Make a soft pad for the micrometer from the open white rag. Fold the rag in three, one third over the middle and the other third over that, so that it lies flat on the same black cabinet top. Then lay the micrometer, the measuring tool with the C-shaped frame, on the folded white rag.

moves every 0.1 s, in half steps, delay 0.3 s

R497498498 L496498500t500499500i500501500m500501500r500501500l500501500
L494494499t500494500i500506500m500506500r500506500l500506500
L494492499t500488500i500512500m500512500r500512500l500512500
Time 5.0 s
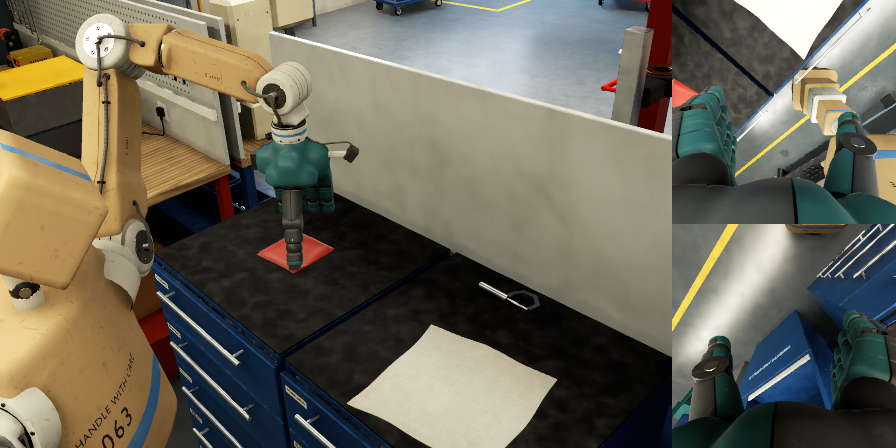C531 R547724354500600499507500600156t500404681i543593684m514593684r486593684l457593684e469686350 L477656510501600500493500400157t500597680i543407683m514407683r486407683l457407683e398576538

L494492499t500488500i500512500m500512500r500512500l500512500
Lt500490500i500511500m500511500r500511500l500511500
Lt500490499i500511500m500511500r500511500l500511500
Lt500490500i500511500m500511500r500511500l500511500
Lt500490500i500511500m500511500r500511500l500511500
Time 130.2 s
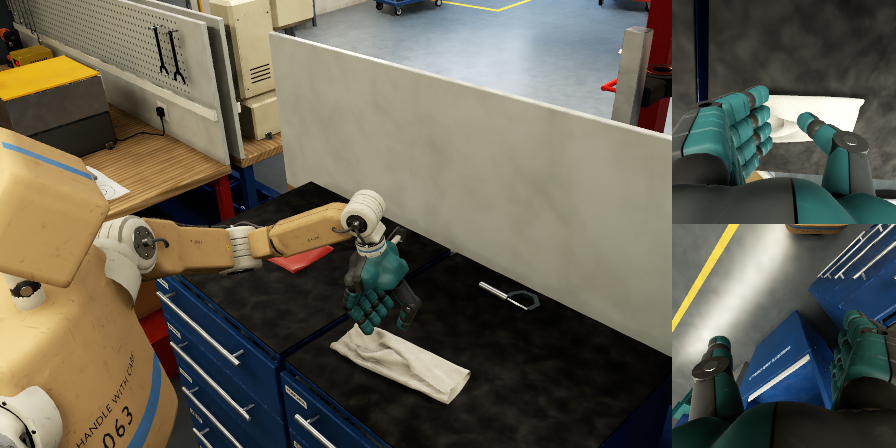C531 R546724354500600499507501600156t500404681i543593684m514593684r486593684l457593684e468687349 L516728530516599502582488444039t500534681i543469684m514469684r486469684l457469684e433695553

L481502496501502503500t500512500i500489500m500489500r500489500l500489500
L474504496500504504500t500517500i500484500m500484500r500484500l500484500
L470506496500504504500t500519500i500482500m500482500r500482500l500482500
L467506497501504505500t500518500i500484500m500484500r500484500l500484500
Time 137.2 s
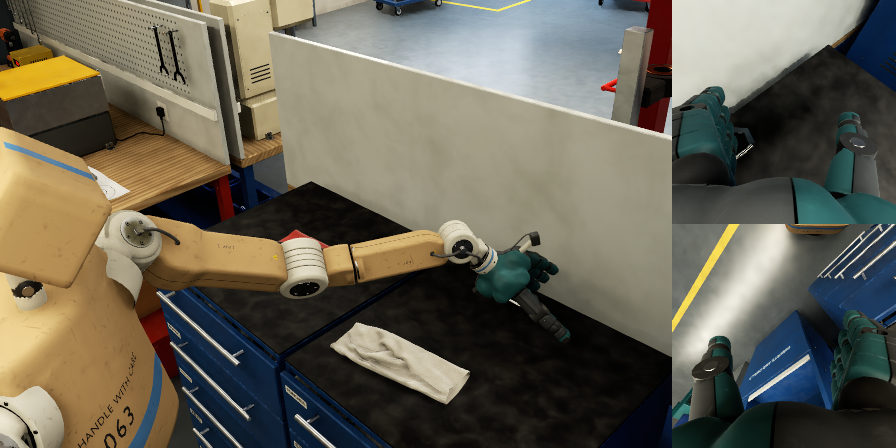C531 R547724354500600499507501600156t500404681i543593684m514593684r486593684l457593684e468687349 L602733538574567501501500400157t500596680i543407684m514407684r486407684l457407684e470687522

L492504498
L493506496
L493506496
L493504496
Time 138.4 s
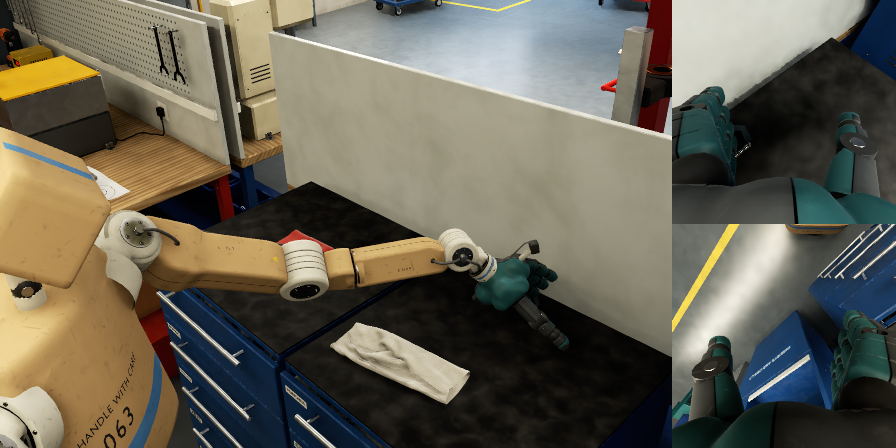C531 R547724354500600499507501600156t500404681i543593684m514593684r486593684l457593684e468687349 L602738538574567501501500400157t500596680i543407684m514407684r486407684l457407684e470688521

L489494496
L481496496500498500500
L472498497501494503500
L462500498500492504500
L453502498499492506500
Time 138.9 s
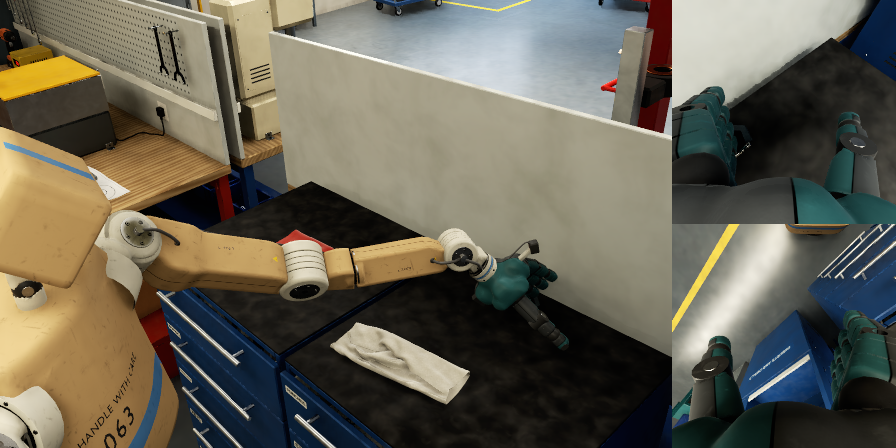C531 R547724354500600499507501600156t500404681i543593684m514593684r486593684l457593684e468687349 L602737538574567501501500400157t500596680i543407684m514407684r486407684l457407684e470688521

L445502498498492508500
L440504499498490508500
L439504501498488508500
L438502503495488509500
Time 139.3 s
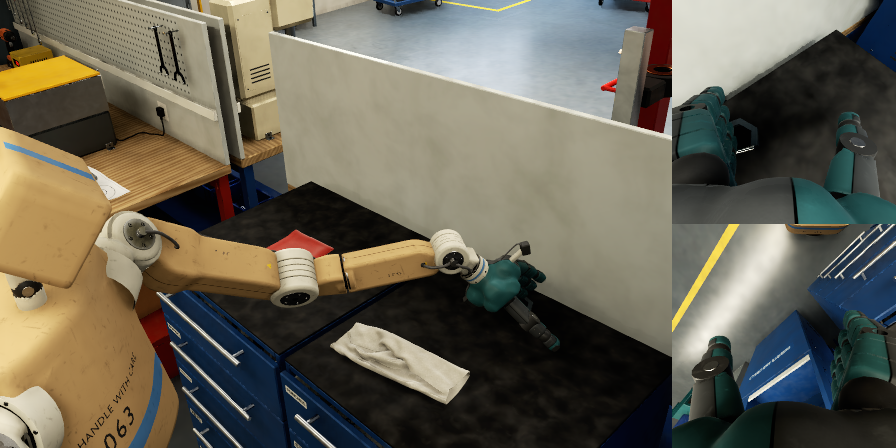C531 R547724354500600499507501600156t500404681i543593684m514593684r486593684l457593684e468687349 L595738538572569505506501400157t500596680i543407684m514407684r486407684l457407684e464695524

L438502503495488509500
L438504503497488510500
L439504501495488509500
L438502503495488509500
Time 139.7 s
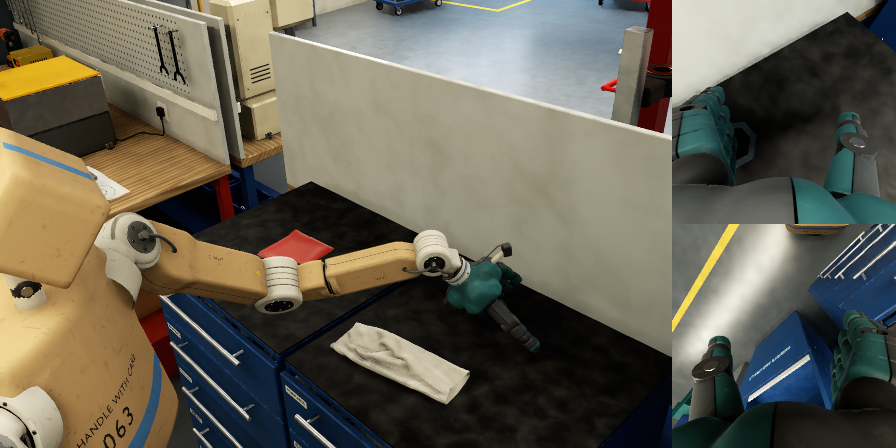C531 R547724354500600499507501600156t500404681i543593684m514593684r486593684l457593684e468687349 L583738538568573510514501401157t500596680i543407684m514407684r486407684l457407684e455701528

L438504503494488510500
L440504504495488509500
L440502504495488509500
L442502503495488509500l500499500
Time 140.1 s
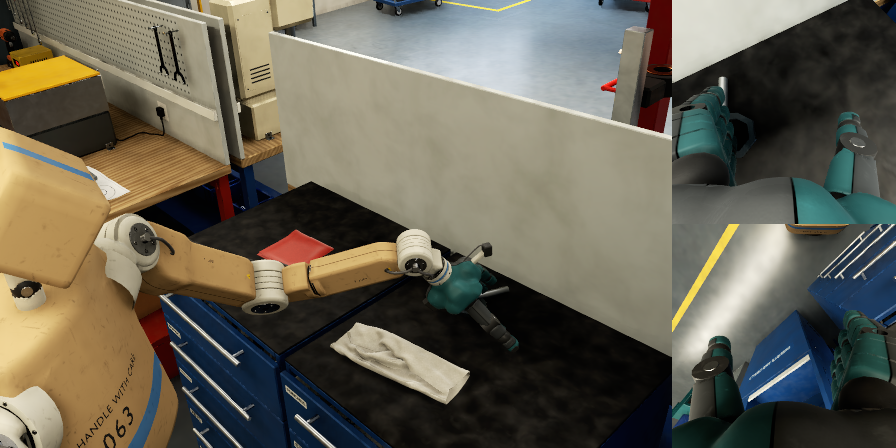C531 R547724354500600499507501600156t500404681i543593684m514593684r486593684l457593684e468687350 L571738539563577515522501403157t500596680i543407684m514407684r486407684l457407684e447705532

L450502503493490508500
L459502503494492506500
L468502502497492505500
L477502500
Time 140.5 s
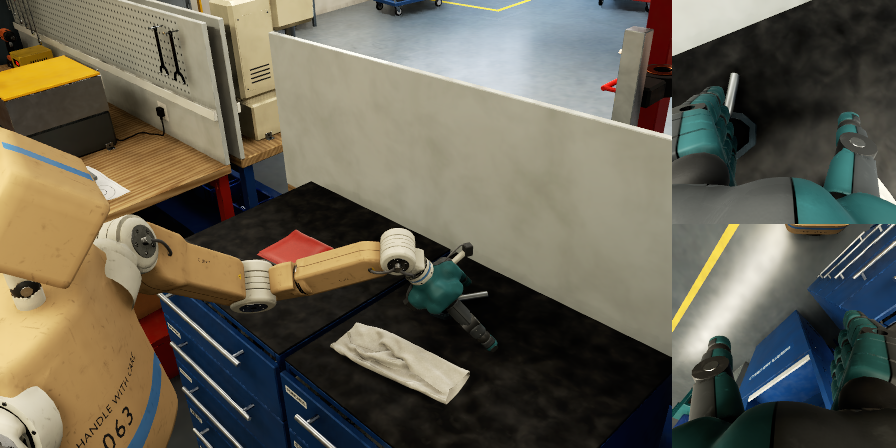C531 R547724354500600499507501600156t500404681i543593684m514593684r486593684l457593684e468687350 L558739540557580519530501405157t500596680i543407684m514407684r486407684l457407684e441707536

hold
hold
hold
L499484497
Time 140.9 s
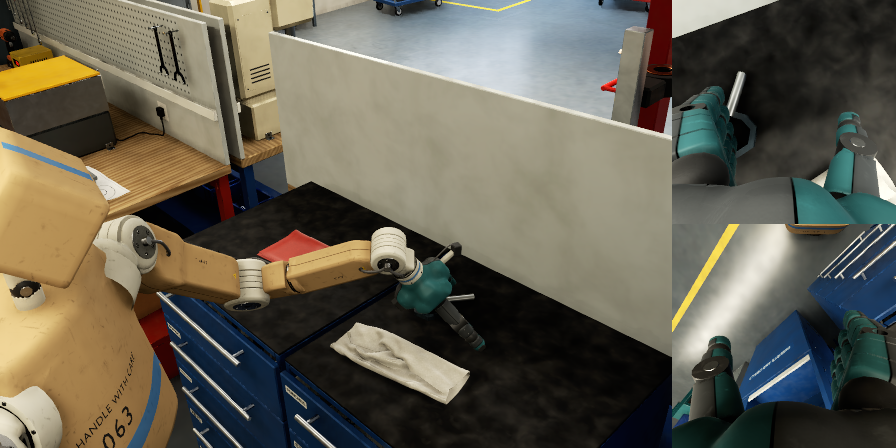C531 R547724354500600499507501600156t500404681i543593684m514593684r486593684l457593684e468687350 L552739541553582521535501406157t500596680i543407683m514407683r486407683l457407683e437708538

L501468498496498500500
L505448499496496500500l500500499
L501440498495494501500l500500499
L489456496489486503500l500500499
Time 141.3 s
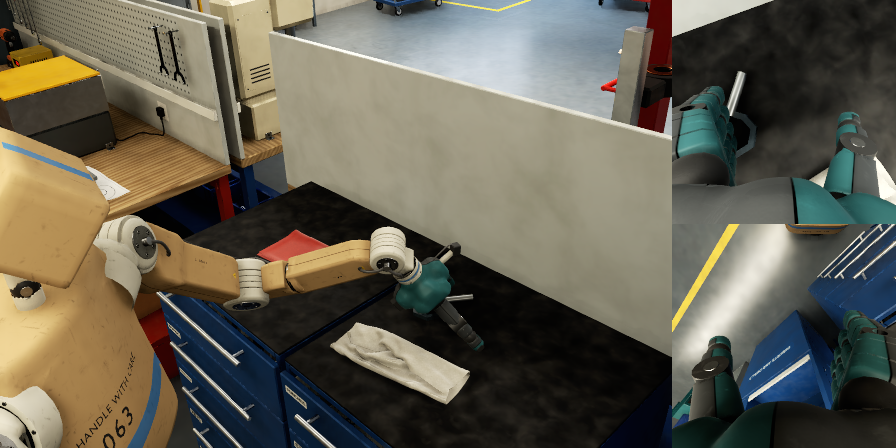C531 R547724354500600499507501600156t500404681i543593684m514593684r486593684l457593684e468687350 L552738541552583520535501406157t500596680i543407684m514407684r486407684l457407684e438707539

L476476497484478504500l500499500
L470488496481472505500
L469490498481472505500
L470490496481472505500
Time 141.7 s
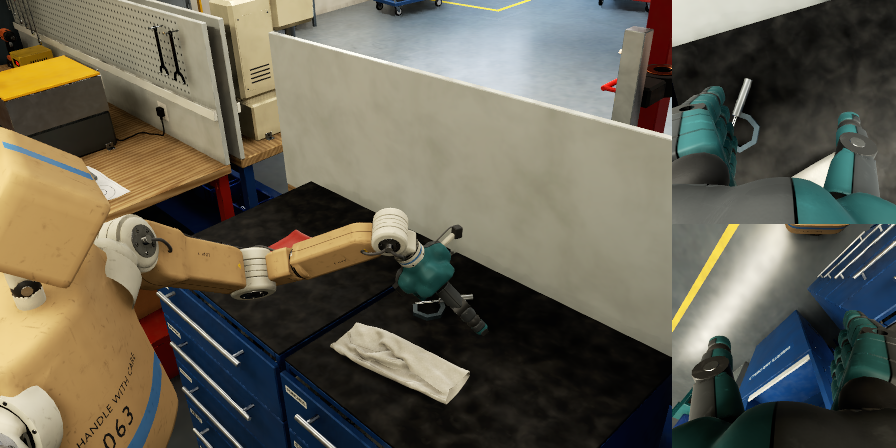C531 R547724354500600499507501600156t500404681i543593684m514593684r486593684l457593684e468687349 L552729541551584519540497409157t500596680i543407684m514407684r486407684l457407684e441702542

L467490497480472507500
L467488497480472507500
L469490498483474506500
L469490498483474506500
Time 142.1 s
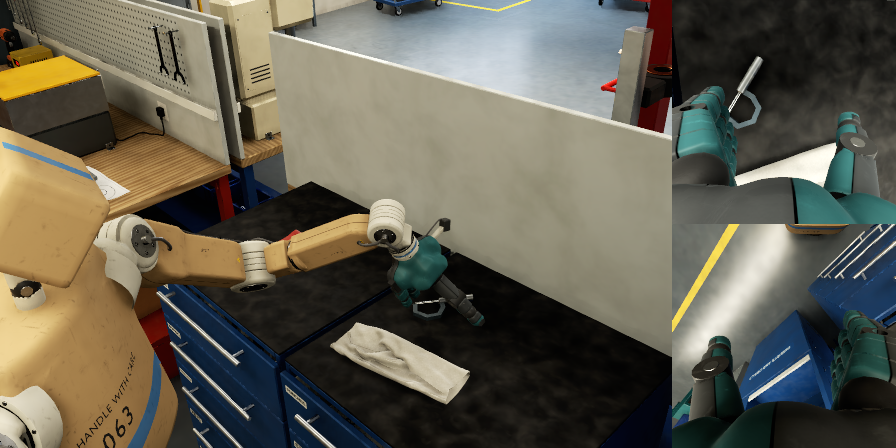C531 R547724354500600499507501600156t500404681i543593684m514593684r486593684l457593684e468687349 L546727541545588517557487419157t500596680i543407684m514407684r486407684l457407684e441700544

L468492495481472505500
L467492497483470506500
L470494496483470506500
L470496496485470505500
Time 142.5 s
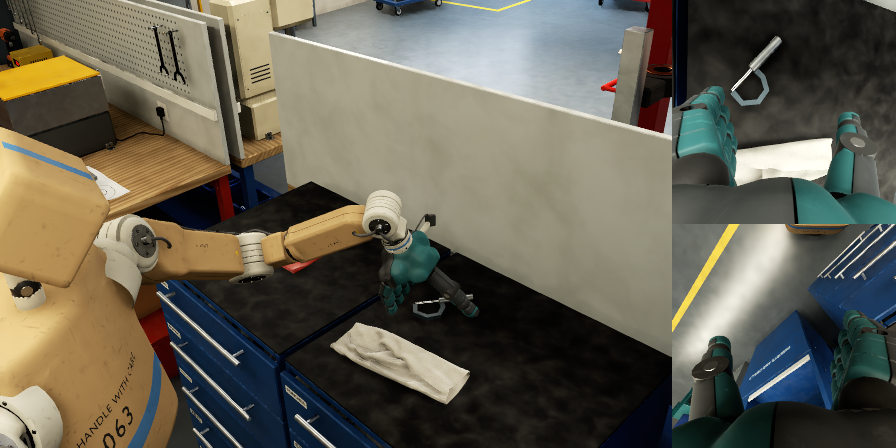C531 R547724354500600499507501600156t500404681i543593684m514593684r486593684l457593684e468687349 L539726540537592512575478437157t500596680i543407684m514407684r486407684l457407684e439696548

L470498496487470506500
L468500495487470506500
L468502495487468506500
L469502498488468505500
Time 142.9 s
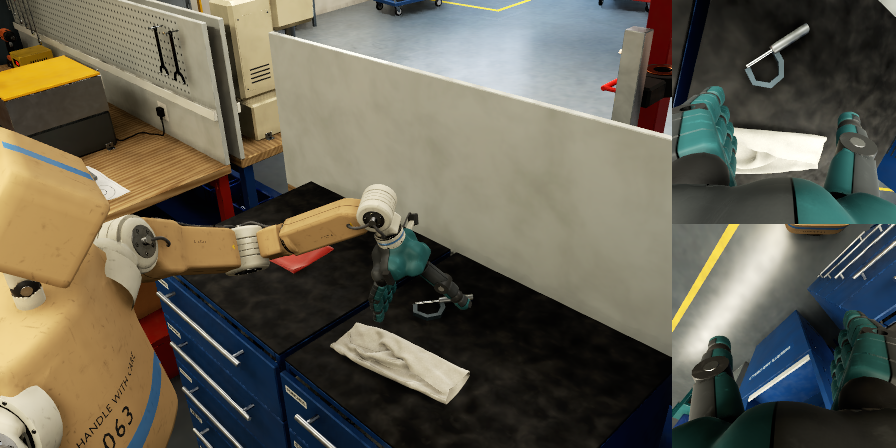C531 R547724354500600499507501600156t500404681i543593684m514593684r486593684l457593684e468687349 L533725539531595508588475459157t500596680i543407684m514407684r486407684l457407684e437694552

L470500496488468505500
L470500496488468505500
L470502496490470506500
L472506497490474506500
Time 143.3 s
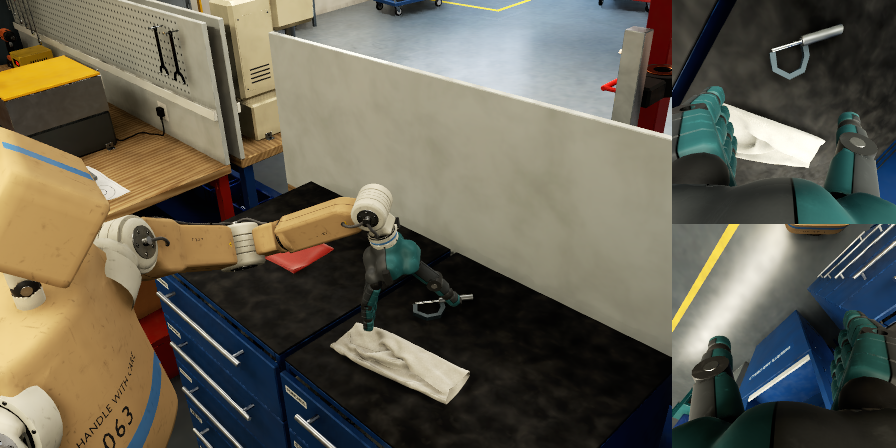C531 R547724354500600499507501600156t500404681i543593684m514593684r486593684l457593684e468687349 L527727539526596506596475484157t500596680i543407684m514407684r486407684l457407684e434693554

L476512497491476504500
L485522498494486503500
L494526499
L497516498500500500500
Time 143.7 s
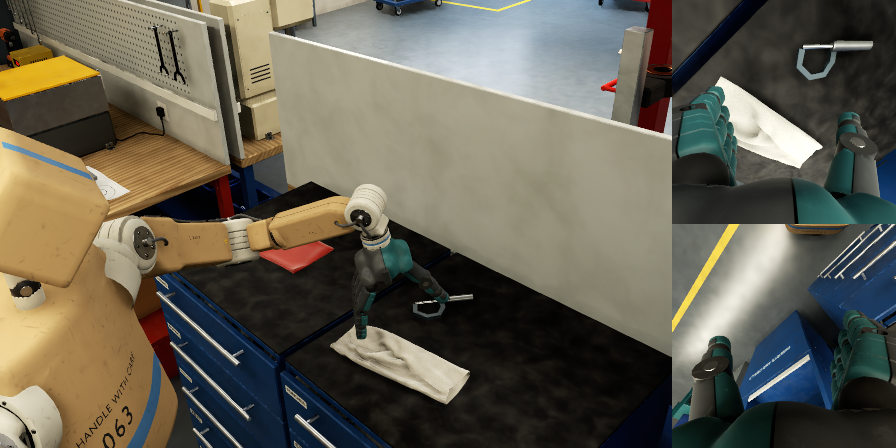C531 R547724354500600499507501600156t500404681i543593684m514593684r486593684l457593684e468687349 L522728538522598504597478506157t500596680i543407684m514407684r486407684l457407684e431691556

hold
hold
hold
hold
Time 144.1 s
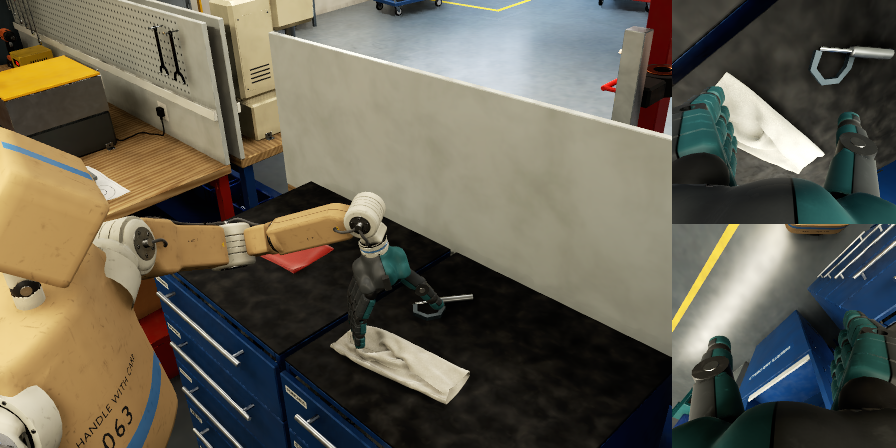C531 R547724354500600499507501600156t500404681i543593684m514593684r486593684l457593684e468687349 L519733538520598502597480516157t500596680i543407684m514407684r486407684l457407684e429694556

hold
L496498500
L491498499502502501500
L489500498
L489500498
L489502496500500500500
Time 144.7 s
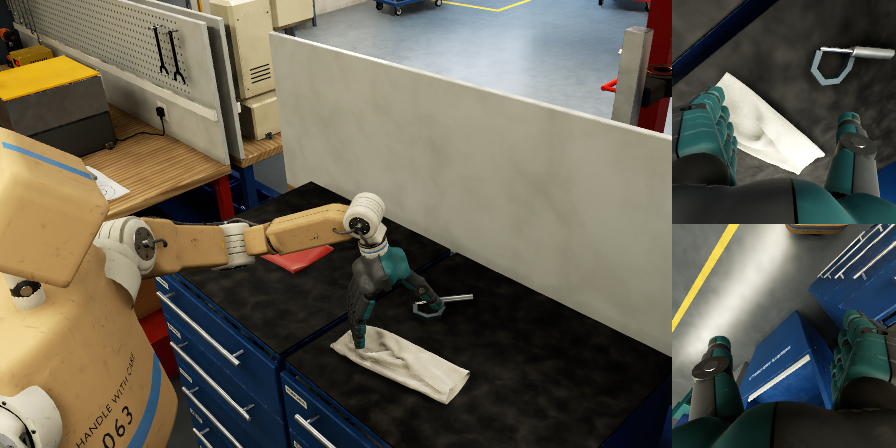C531 R547724354500600499507501600156t500404681i543593684m514593684r486593684l457593684e468687349 L519733538520598502597480515157t500596680i543407684m514407684r486407684l457407684e429694556

L489502496
L488504497
L488504497
L488504497
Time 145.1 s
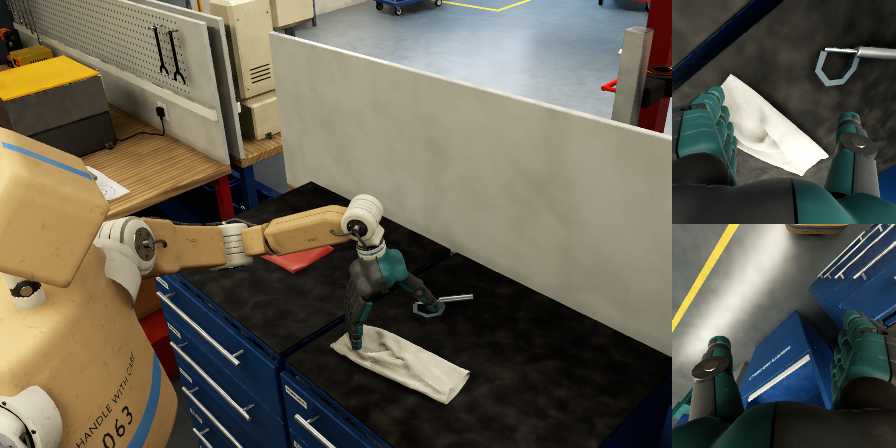C531 R547724354500600499507501600156t500404681i543593684m514593684r486593684l457593684e468687349 L518734538519598503597481514157t500596680i543407684m514407684r486407684l457407684e428694556

L489504498
L489502498
L488502497
L488504497
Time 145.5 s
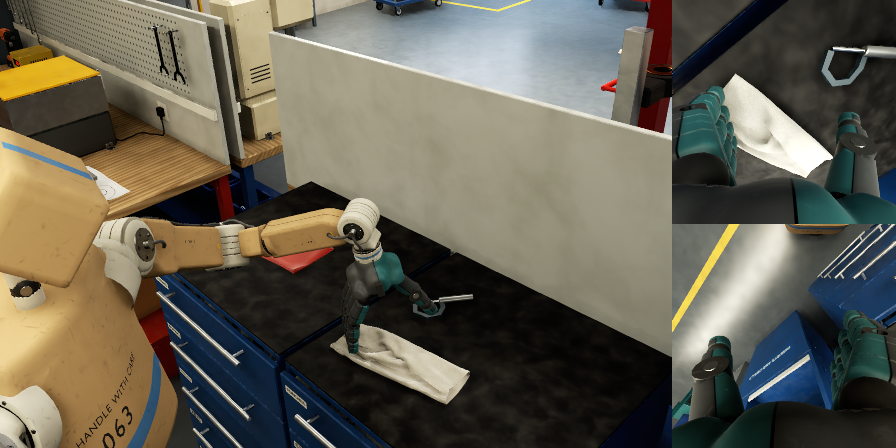C531 R547724354500600499507501600156t500404681i543593684m514593684r486593684l457593684e468687349 L516736538519598503597481514157t500596680i543407684m514407684r486407684l457407684e426695556

L489504498
L492504498
L494504499
L495506497
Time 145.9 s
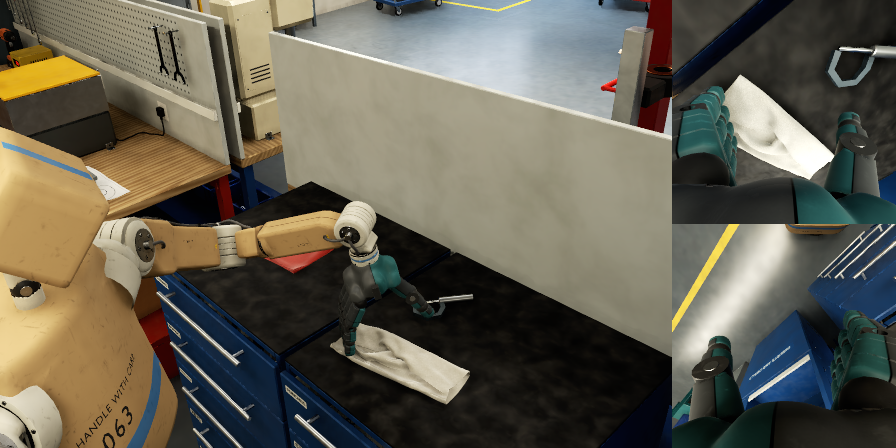C531 R547724354500600499507501600156t500404681i543593684m514593684r486593684l457593684e468687349 L514738537519598503597481514157t500596680i543407684m514407684r486407684l457407684e424695557

L497508498
L497496498
L497494501
hold
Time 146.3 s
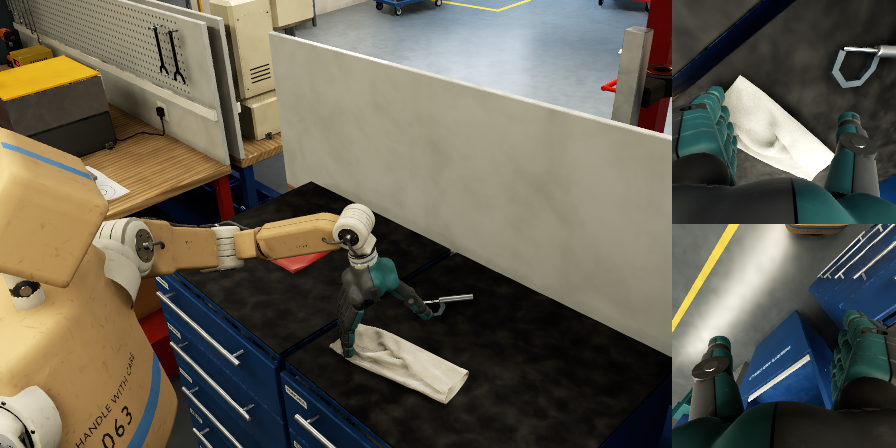C531 R547724354500600499507501600156t500404681i543593684m514593684r486593684l457593684e468687349 L513739537518598503597481514157t500596680i543407684m514407684r486407684l457407684e423696557

hold
hold
hold
L497482498
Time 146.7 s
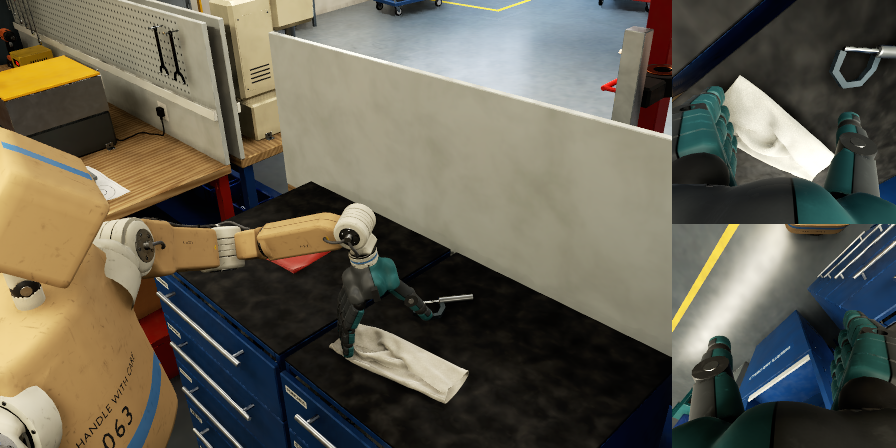C531 R547724354500600499507501600156t500404681i543593684m514593684r486593684l457593684e468687350 L513739537518598503597482514157t500596680i543407684m514407684r486407684l457407684e423696557

L497466498
L498448499
L507440504500500500500
L532454521499496506500
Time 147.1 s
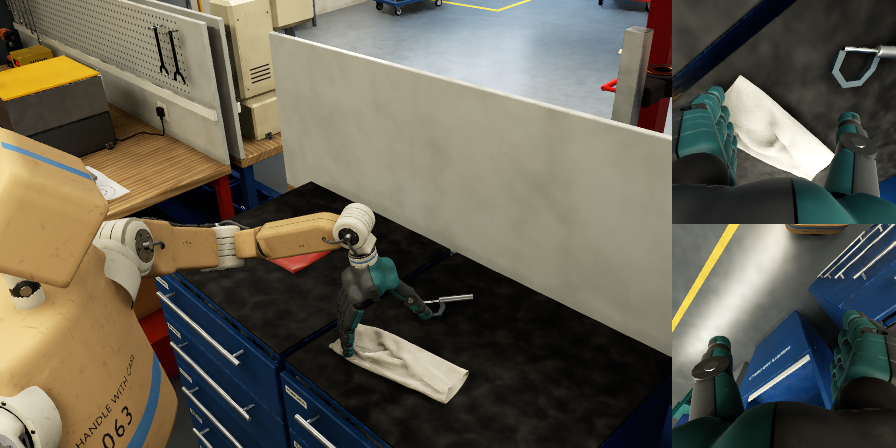C531 R547724354500600499507501600156t500404681i543593684m514593684r486593684l457593684e468687349 L513738537518598503597481514157t500596680i543407684m514407684r486407684l457407684e423695557

L560478540497492510500
L578500549498490511500
L585510553498488511500
L580512550498488511500
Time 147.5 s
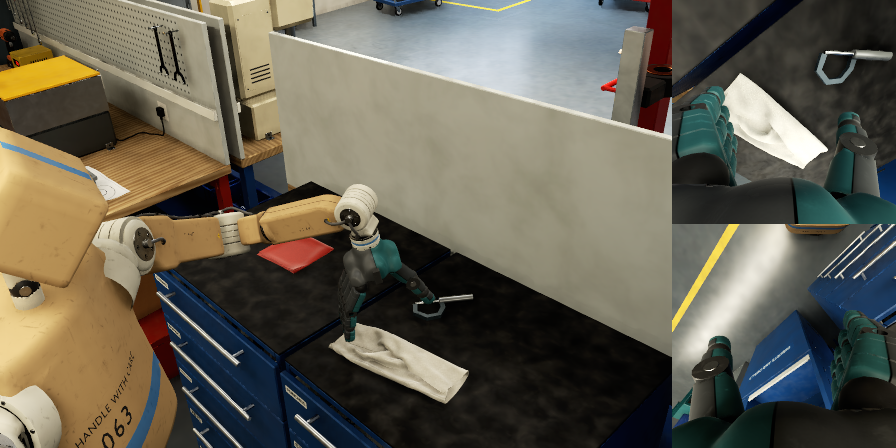C531 R546724354500600499507501600156t500404681i543593684m514593684r486593684l457593684e468687349 L515728538518598503597482515157t500596680i543407684m514407684r486407684l457407684e429689559

L574510548499488509500
L563508542503490506500
L554506534504492505500
L545504526502494504500
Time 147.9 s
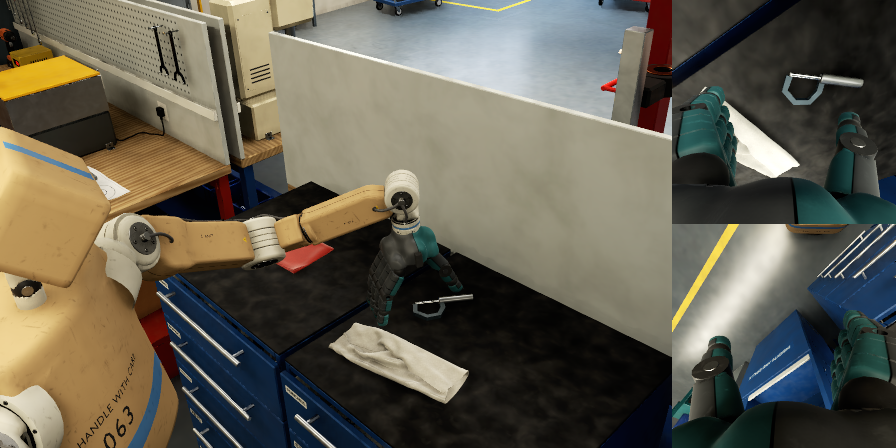C531 R547724354500600499507501600156t500404681i543593684m514593684r486593684l457593684e468687350 L534730551508600500597493524157t500596680i543407684m514407684r486407684l457407684e449688548

L536502521502494504500
L522502513
L505500503
L494498499503500499500
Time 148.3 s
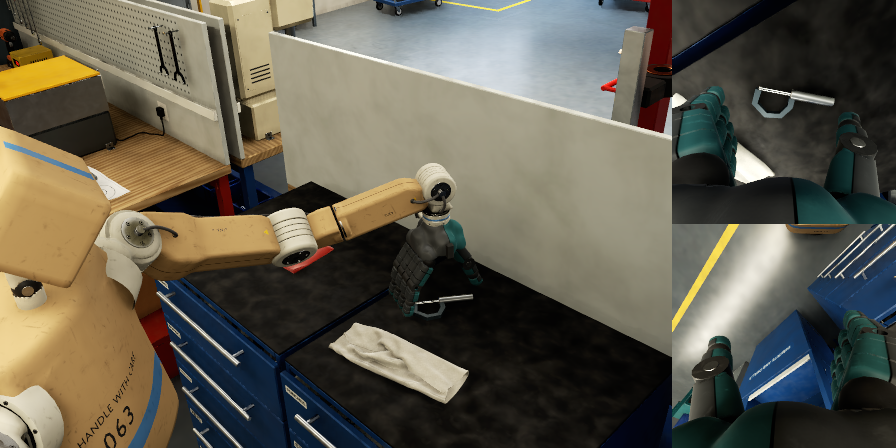C531 R547724354501600499507501600156t500404681i543593684m514593684r486593684l457593684e468687349 L547732560501600499595499530157t500596680i543407684m514407684r486407684l457407684e466677537

hold
hold
hold
hold
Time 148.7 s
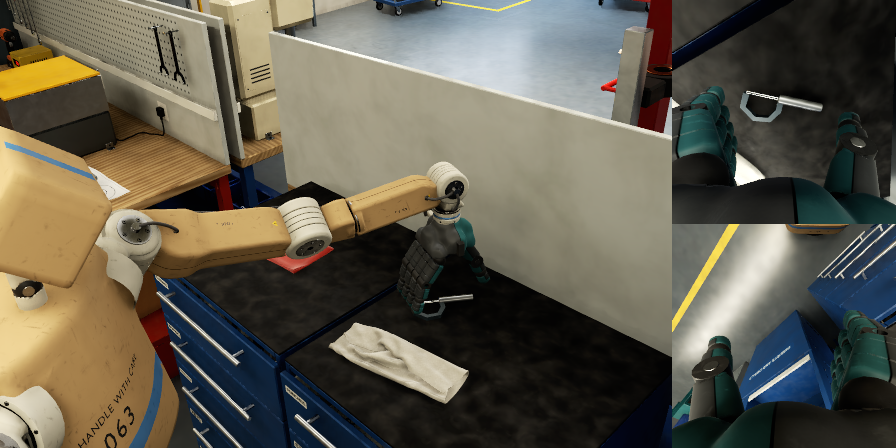C531 R547724354500600499507501600156t500404681i543593684m514593684r486593684l457593684e468687349 L551733562500600499595500531157t500596680i543407684m514407684r486407684l457407684e472670532

L490500494501500498500
L487504495
L486506496501502498500
L488506497
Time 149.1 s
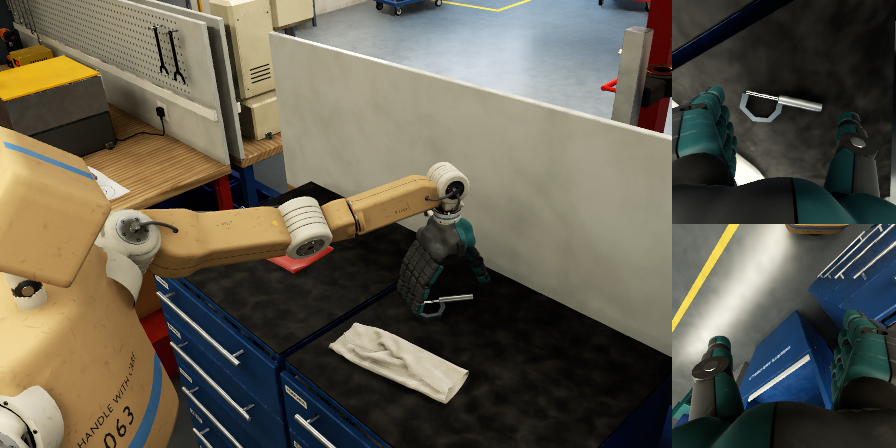C531 R547724354500600499507501600156t500404681i543593684m514593684r486593684l457593684e468687349 L551733562500600500595500531157t500596680i543407684m514407684r486407684l457407684e472670532

L488506497
L489506496500500500500
L489506496500502500500
L489506496
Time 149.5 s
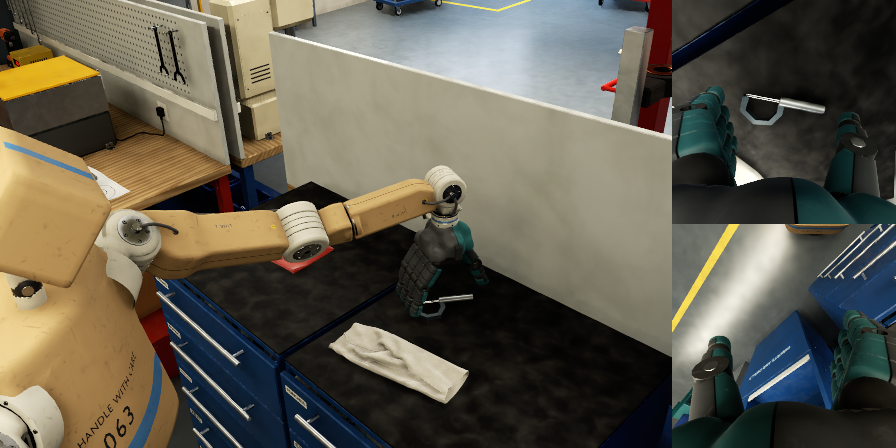C531 R547724354500600499507501600156t500404681i543593684m514593684r486593684l457593684e468687349 L550735562501600500595499530157t500596680i543407684m514407684r486407684l457407684e470673533

L489506496
L491506495
L491506495
L491506495
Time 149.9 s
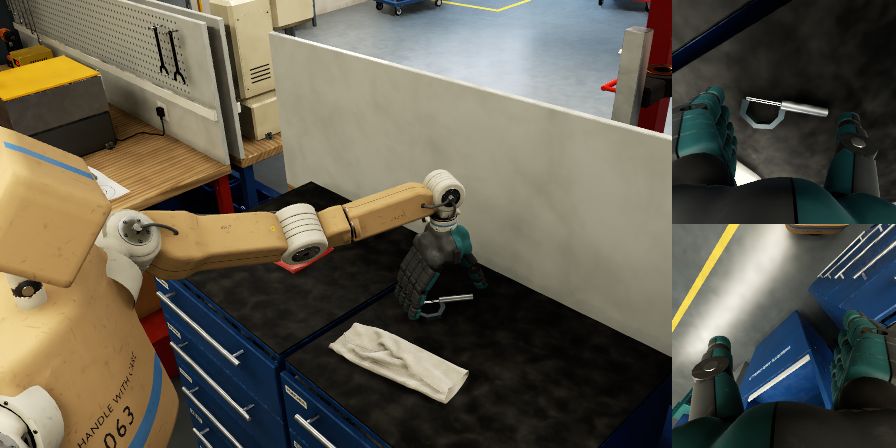C531 R547724354500600499507501600156t500404681i543593684m514593684r486593684l457593684e468687349 L549738562500600500596499529157t500596680i543407684m514407684r486407684l457407684e469674533

L493506496
L493506496
L491504495
L491504495
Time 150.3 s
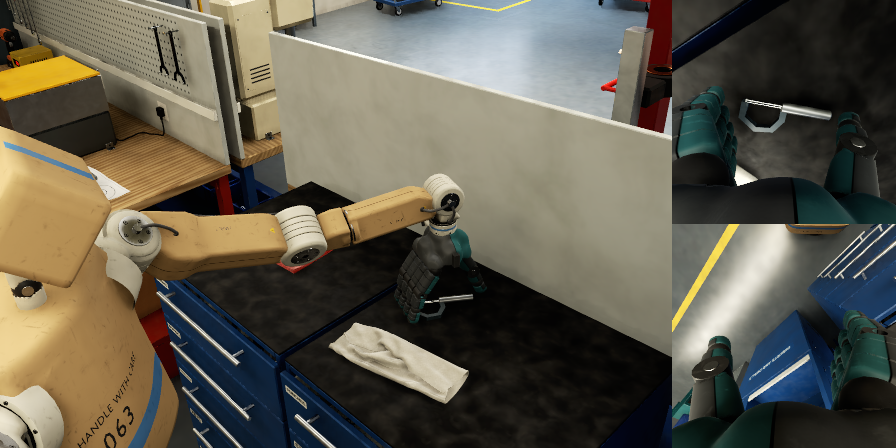C531 R547724354500600499507501600156t500404681i543593684m514593684r486593684l457593684e468687349 L549740562500600500596499529157t500596680i543407684m514407684r486407684l457407684e469675533

L491506495
L491506495
L490506497
L490506497
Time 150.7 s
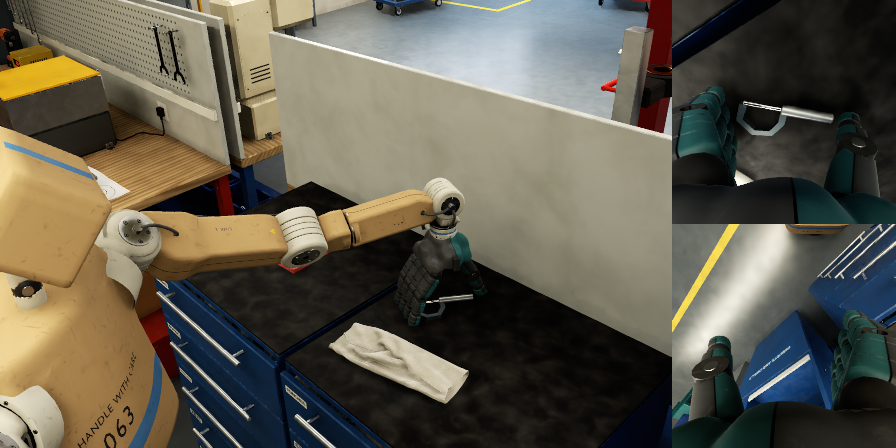C531 R547724354500600499507501600156t500404681i543593684m514593684r486593684l457593684e468687349 L549743562500600500596500529157t500596680i543407684m514407684r486407684l457407684e470675532

L491494495
L491492495
hold
hold
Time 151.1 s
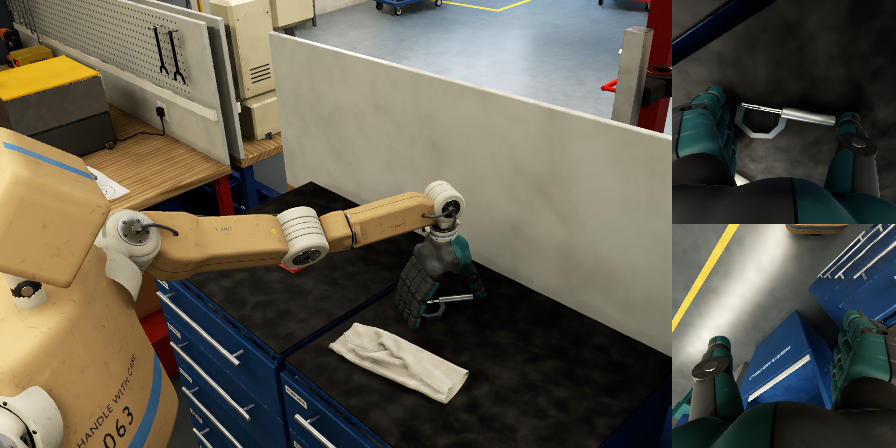C531 R546724354500600499507501600156t500404681i543593684m514593684r486593684l457593684e468687349 L549744562500600500596500529157t500596680i543407684m514407684r486407684l457407684e470675532

hold
hold
L492496498t500495500i500505500m500505500r500505500l500505500
L493496500t500492500i500508500m500508500r500508500l500508500
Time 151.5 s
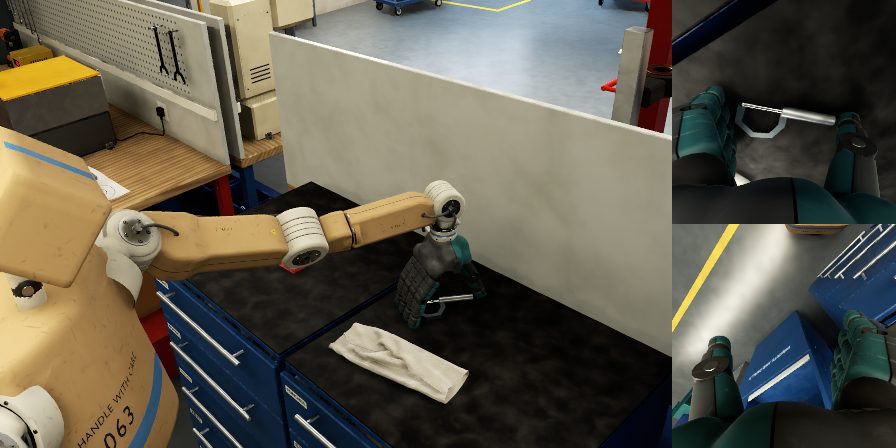C531 R547724354500600499507501600156t500404681i543593684m514593684r486593684l457593684e468687349 L549744562500600500596500529157t500596680i543407684m514407684r486407684l457407684e470675532

Lt500488500i500512500m500512500r500512500l500512500
Lt500489500i500512500m500512500r500512500l500512500
Lt500500501i500499500m500499500r500499500l500499500
L491496495t500495503i500498501m500498501r500499501l500499501
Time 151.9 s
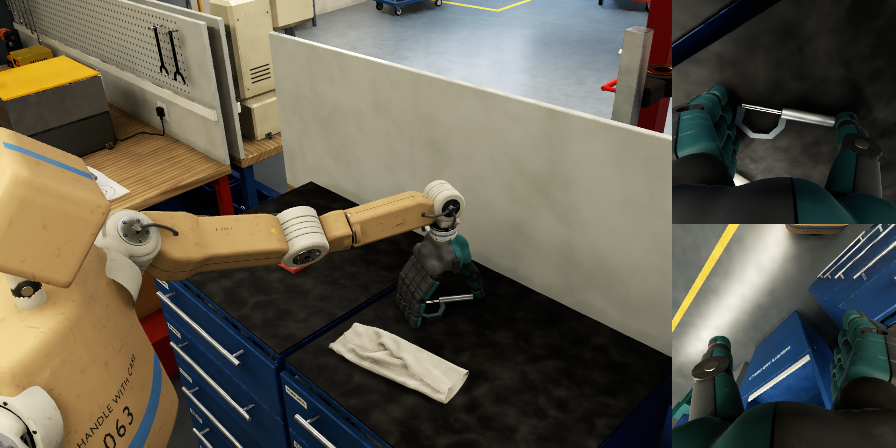C531 R547724354500600499507501600156t500404681i543593684m514593684r486593684l457593684e468687349 L549744563500600500596500529156t500593681i543411684m514411684r486411684l457411684e470675532

Lt500488505i500501502m500501502r500501502l500501502
Lt500486505i500504502m500504502r500504502l500504502
L490496494500500500500t500487504i500507502m500507502r500507502l500507502
Lt500488503
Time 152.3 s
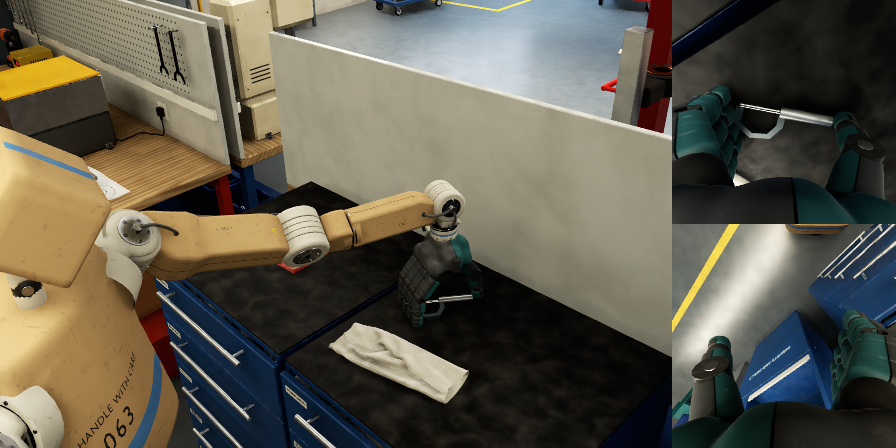C531 R547724354500600499507501600156t500404681i543593684m514593684r486593684l457593684e468687349 L549744563500600500596500529148t500588681i543415684m514415684r486415684l457415684e470674532

L490498494i500506501l500506501
hold
hold
hold
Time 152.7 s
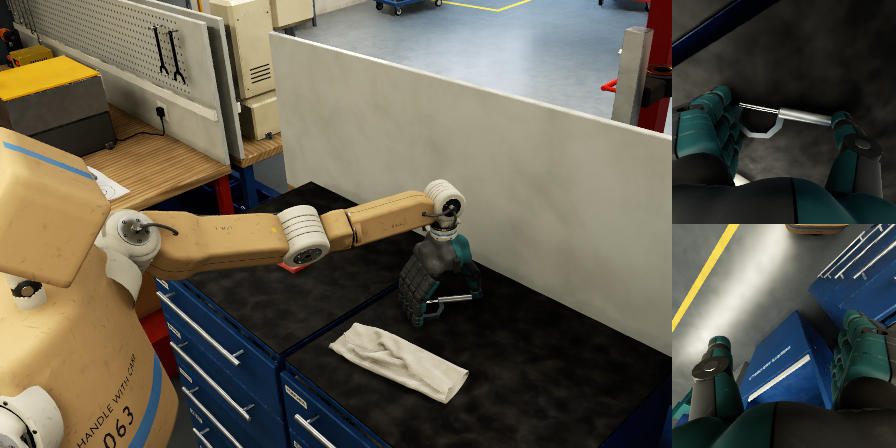C531 R547724354500600499507501600156t500404681i543593684m514593684r486593684l457593684e468687349 L549744563500600500596500529144t500586682i543416684m514416684r486416684l457416684e471674532

hold
R497492498 L491492495
R497480498e508470507 L491480495e514468488
R495462497e508454507 L491462495e513452487
R495448497e509442505 L491442495e513442489
R493448496e510442506 L487440495e513442489
R492454498e509444508 L487448495e514442488
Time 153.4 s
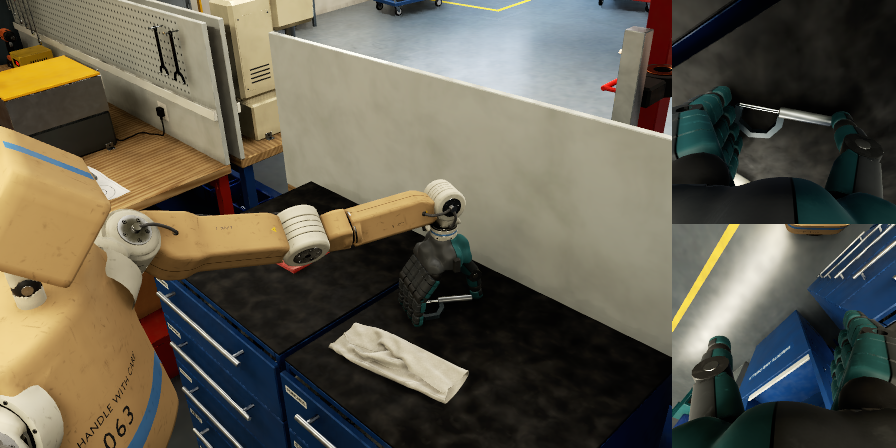C531 R547723354500600499507501600156t500404681i543593684m514593684r486593684l457593684e468686349 L549743563500600500596500529144t500586682i543416684m514416684r486416684l457416684e471673531

R492458498e509444508 L490452494e518440485
R494460499e508446510 L491454495e519438483
R494468499e507452509 L492464493e520440482
Re507464509 L491480495e518454481
